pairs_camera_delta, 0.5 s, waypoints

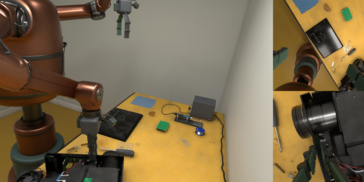R -176 252 696, -6 93 37, 2 37 -93, 15. L -79 -308 974, -7 92 38, 35 38 -86, 138. Camera 617, 7 -92 -38

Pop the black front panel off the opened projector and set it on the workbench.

R: position x=-1 y=-18 z=+43 rotation rx=+4.4 ry=+0.3 rz=+0.2 grip=-15
